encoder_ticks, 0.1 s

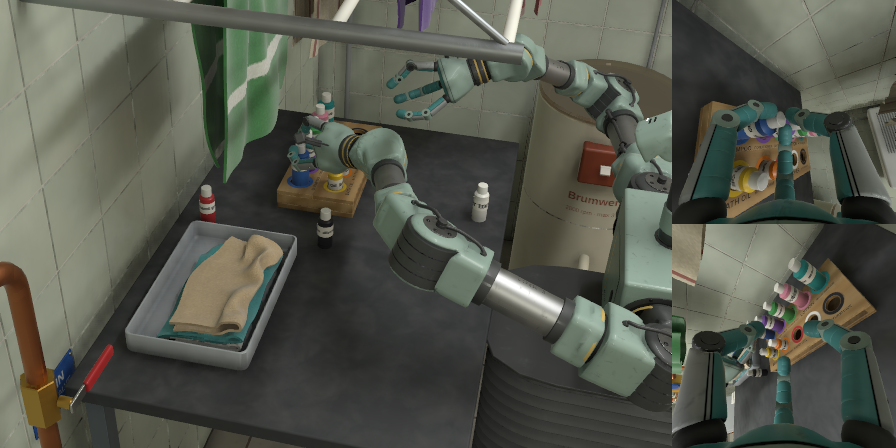R joints 98 82 -68 117 -119 63 10, 540 -383 154, 89 25 -39, -38 -10 -92, 51, tips 0 -33 147, 29 16 147, -29 17 147. L joints 109 0 -99 73 -142 43 57, 690 -199 128, 76 -56 -33, 27 -19 94, 16, tips 0 10 143, 17 -8 145, -17 -8 145. Torso joints 12. Base. Camera 270 1289 1027, 19 -80 -57, -97 -25 3
3169,2976,1273,3381,699,2768,2160,51,0,-33,147,29,16,147,-29,17,147,3288,2050,917,2874,437,2536,2697,16,0,10,143,17,-8,145,-17,-8,145,12,0,0,2048

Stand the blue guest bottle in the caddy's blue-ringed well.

3169,2976,1272,3381,699,2767,2160,51,0,-34,147,29,17,147,-29,17,147,3295,2051,919,2874,447,2538,2691,38,0,25,145,26,-14,146,-26,-14,146,12,0,0,2048
